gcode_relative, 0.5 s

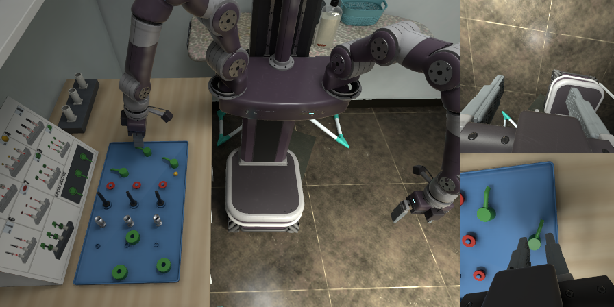R 235 -474 872, 1 -19 -98, -99 -11 1, 26. L 451 372 777, 0 0 -100, 0 -100 0, 94. Base. Camera 839 -182 1633, -59 0 -81, -1 100 1

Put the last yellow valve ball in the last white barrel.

T1 G91 G1 X74.6 Y99.6 Z-15.3 A0.3 B-0.1 C2.0 S25.8
